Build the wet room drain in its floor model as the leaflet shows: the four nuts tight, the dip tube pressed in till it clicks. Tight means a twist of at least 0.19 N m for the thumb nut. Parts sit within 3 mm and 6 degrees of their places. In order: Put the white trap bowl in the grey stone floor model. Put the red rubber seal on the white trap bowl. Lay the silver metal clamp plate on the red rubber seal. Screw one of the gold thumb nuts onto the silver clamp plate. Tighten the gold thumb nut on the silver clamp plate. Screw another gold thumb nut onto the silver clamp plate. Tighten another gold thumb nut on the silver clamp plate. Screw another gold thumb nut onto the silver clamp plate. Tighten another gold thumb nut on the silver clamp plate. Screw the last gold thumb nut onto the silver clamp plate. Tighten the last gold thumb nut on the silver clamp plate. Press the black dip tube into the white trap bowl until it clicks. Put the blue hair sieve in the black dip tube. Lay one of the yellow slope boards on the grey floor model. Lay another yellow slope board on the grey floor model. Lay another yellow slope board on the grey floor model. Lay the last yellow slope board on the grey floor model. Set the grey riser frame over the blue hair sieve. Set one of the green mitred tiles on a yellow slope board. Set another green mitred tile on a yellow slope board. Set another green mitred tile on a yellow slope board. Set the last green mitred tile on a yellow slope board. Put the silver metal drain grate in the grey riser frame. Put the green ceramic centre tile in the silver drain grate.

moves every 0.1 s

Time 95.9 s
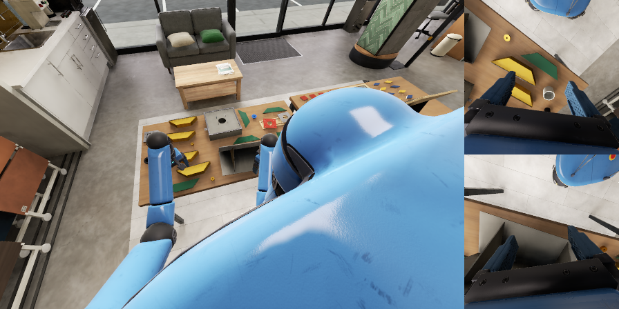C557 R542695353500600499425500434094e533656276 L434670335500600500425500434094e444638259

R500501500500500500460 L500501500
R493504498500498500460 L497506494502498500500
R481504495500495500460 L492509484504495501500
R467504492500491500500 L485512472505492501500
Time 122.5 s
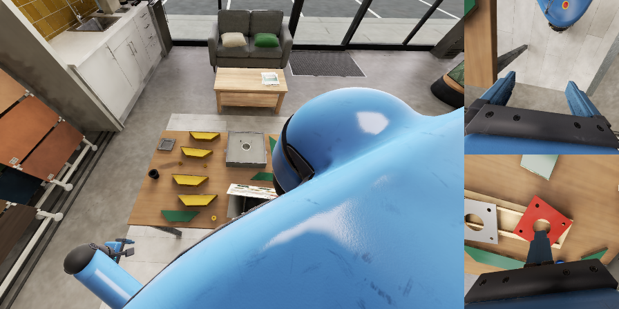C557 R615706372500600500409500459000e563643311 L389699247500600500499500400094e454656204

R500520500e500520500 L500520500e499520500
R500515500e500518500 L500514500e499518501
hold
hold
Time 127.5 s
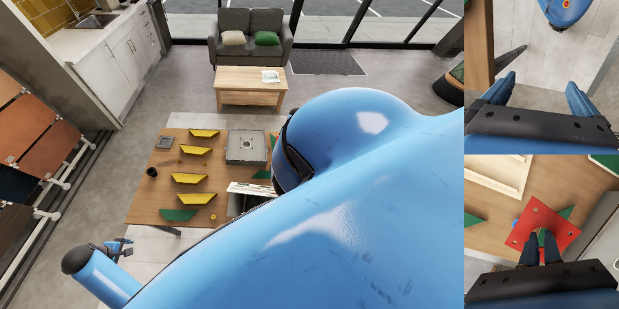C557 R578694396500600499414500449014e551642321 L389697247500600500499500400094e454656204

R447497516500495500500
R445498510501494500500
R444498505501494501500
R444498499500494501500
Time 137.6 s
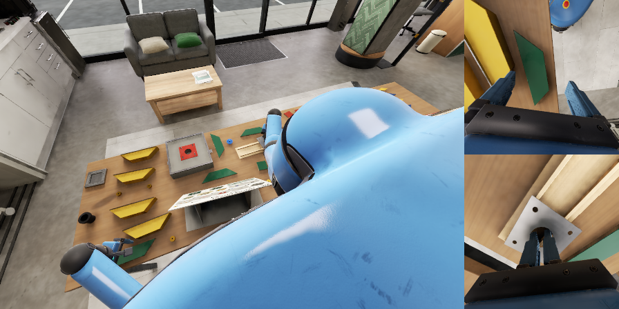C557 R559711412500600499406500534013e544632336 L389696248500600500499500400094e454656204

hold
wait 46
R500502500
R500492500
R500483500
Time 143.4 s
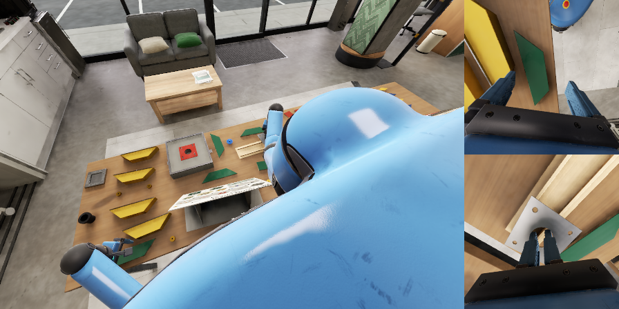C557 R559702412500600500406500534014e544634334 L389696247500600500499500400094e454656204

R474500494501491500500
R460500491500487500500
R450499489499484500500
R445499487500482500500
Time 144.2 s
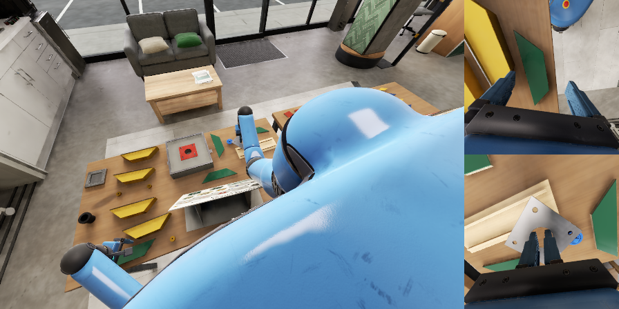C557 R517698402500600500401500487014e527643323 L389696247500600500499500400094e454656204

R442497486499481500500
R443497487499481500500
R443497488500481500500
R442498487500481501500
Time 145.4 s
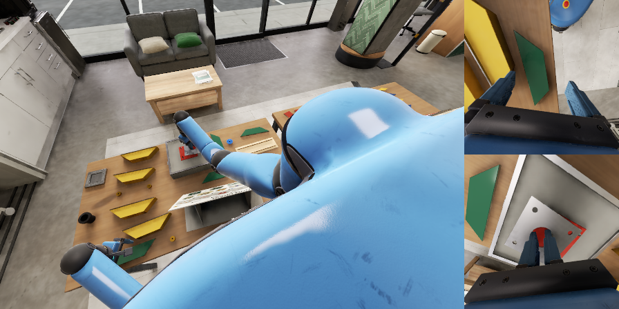C557 R441691385501600500447500415014e493631324 L389696247500600500499500400094e454656204

R471503493500491501500
R483509496500495501500
R492512498500497500500
R498510499
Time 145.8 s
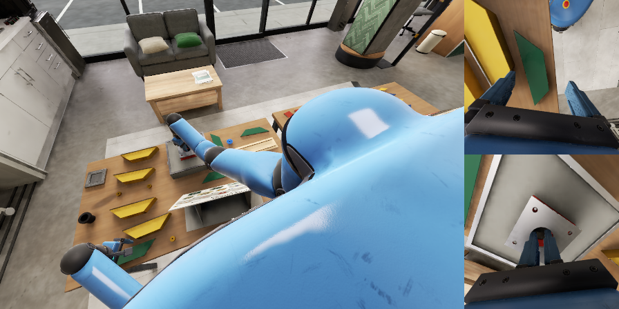C557 R432693383501600500456500410014e487627325 L389696247500600500499500400094e454656204

hold
hold
R500503500
hold
R500504501500500501500
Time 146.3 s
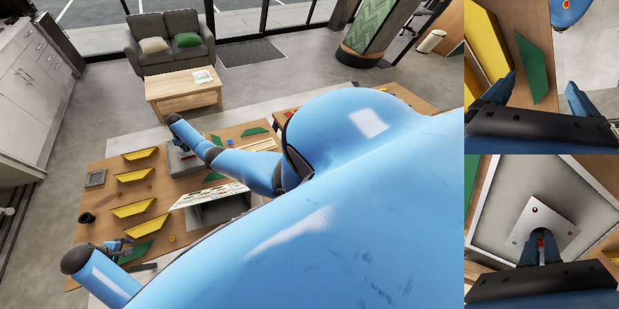C557 R432693383500600500455500410014e487627325 L389696247500600500499500400094e454656204

R500505502
hold
hold
hold
R500503498500501500500
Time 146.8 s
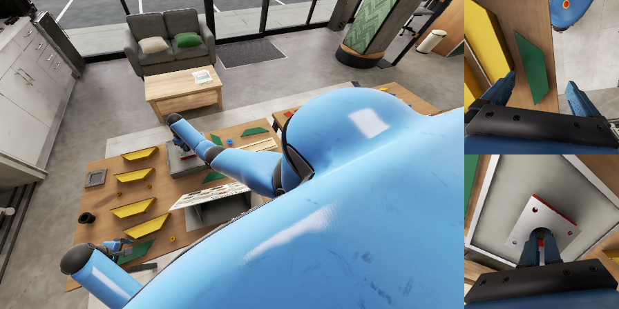C557 R432694383500600500455500411014e487626325 L389696247500600500499500400094e454656204

hold
R501504499
R501504500500500499500
hold
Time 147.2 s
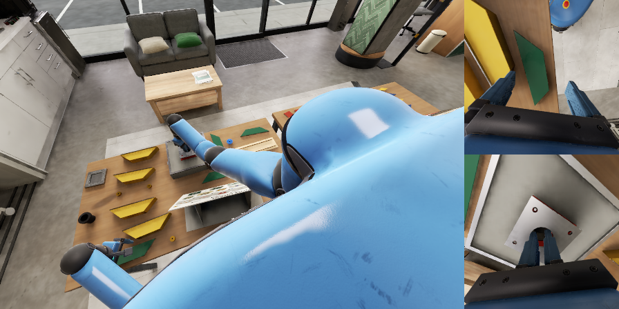C557 R433694383500600500455500411014e487627325 L389696247500600500499500400094e454656204

hold
R500506499
R500508499499500501500
R500508500
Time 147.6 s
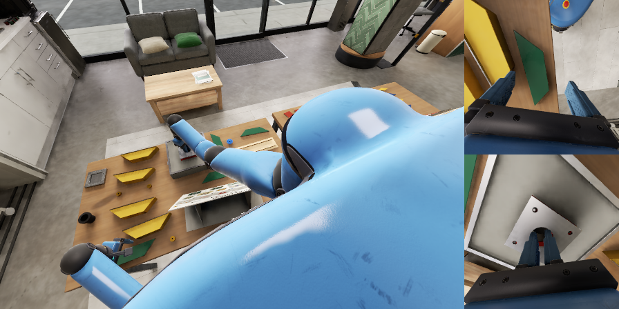C557 R432695383500600499455499411014e487626325 L389696247500600500499500400094e454656204

R500508500
hold
R500504500
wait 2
R500506500501499500500
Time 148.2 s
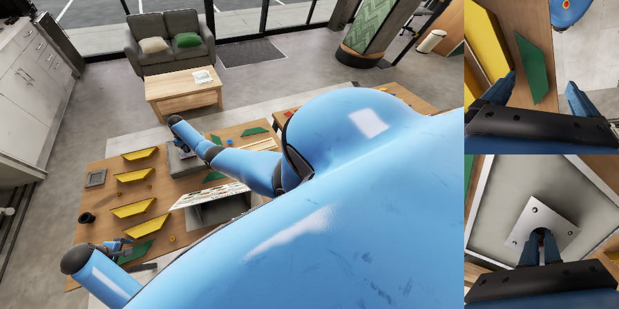C557 R432696383500600499455499411014e487626326 L389696247500600500499500400094e454656204

R500510501501499499500
R500511500
R500509501501500500500
hold
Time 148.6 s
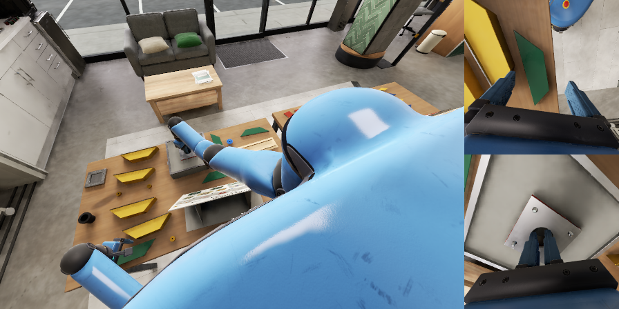C557 R432699383501600500455500410014e486625326 L389696247500600500499500400094e454656204

hold
hold
R500504500500500500493
hold
hold
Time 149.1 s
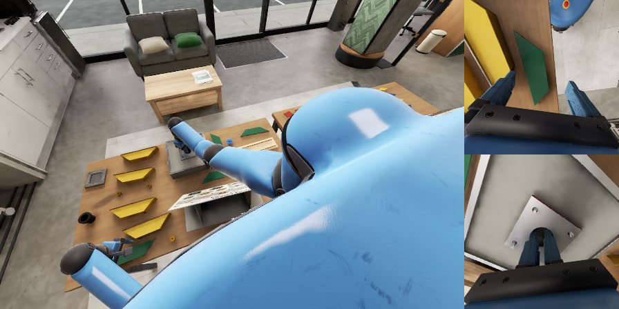C557 R432699383501600500455500410014e486625326 L389696248500600500499500400094e454656204

hold
hold
hold
R500498499 L506505502500498500460
R500488499 L518508508500496500460
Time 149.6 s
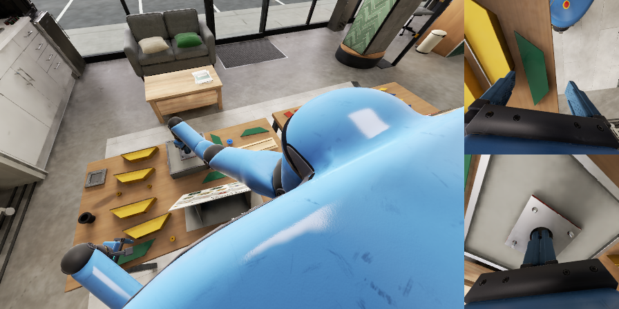C557 R432699383501600500455501410004e486625326 L389696248500600500500500400094e454656204

R503484501 L531511514500493500460
R507488503500501500500 L543514519500489500500
R516496507500504500500 L551516522500488500500
R525503512500506500500 L554516523501487500462
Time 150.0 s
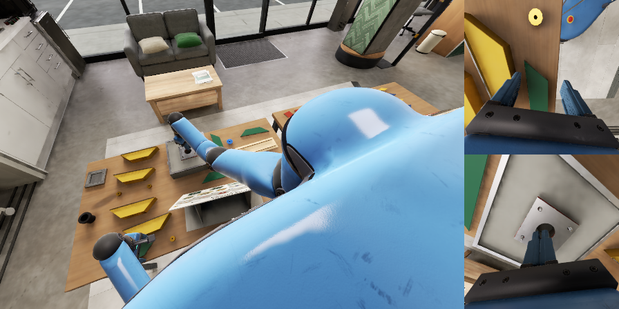C557 R436692385500600501453501412004e489628325 L408701256499600499515499401067e459655197

R535507516500508500500 L549515522501488500500
R543509520499509500500 L541514519501490499500
R547510523500510500500 L531512514501492499500
R547510523500511500500 L522509510500494499500
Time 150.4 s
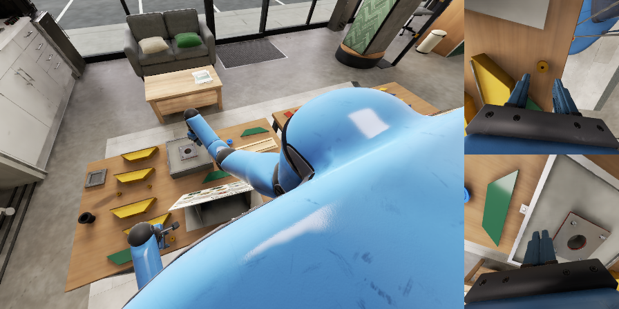C557 R454694393500600500441500419004e498632327 L426705264499600500530500405044e458654191

R547509523500511500500 L512507506500497499500
R546509523500510500500 L505505502
R541508520500509499500 L501504500
R534507516500508499500
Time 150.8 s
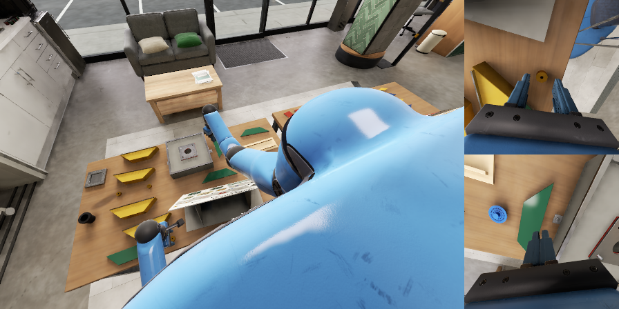C557 R473696403500600500429500429004e507633331 L429706265500600499533500406044e457654191

R525506512501506500500
R517505508501503500500
R509505505500502500500
hold
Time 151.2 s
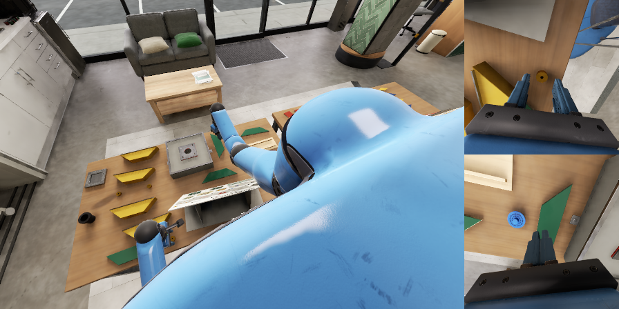C557 R482697407500600500425500434004e511633333 L429706265500600500533500406044e457654191

hold
R500503500
hold
L500509499
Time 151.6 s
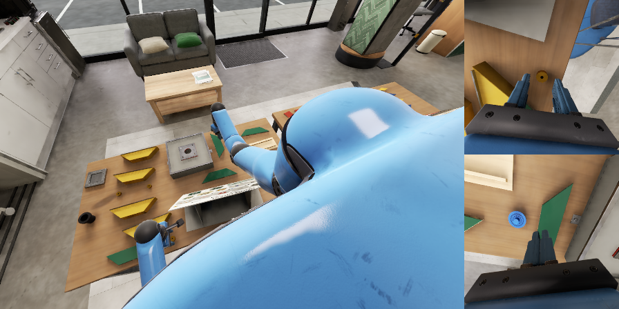C557 R482697407500600500425500434004e511633333 L429706265500600500533500406044e457654191

L500518499
L500522499
L500520499501499500500
L500515499
